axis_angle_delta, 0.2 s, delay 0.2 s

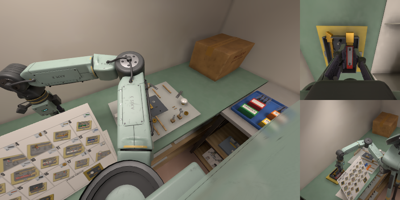R 685 186 89, 1 0 -100, -100 -1 -1, 21. Base. Head -30 48. Camera 224 -39 543, 58 -34 -74, -50 -87 0

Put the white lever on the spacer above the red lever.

position: -0.2 -7.8 1.7; rotation: 0.61 0.78 -0.11 0.4; gripper: 2.7
base: 0.0 0.0 0.0
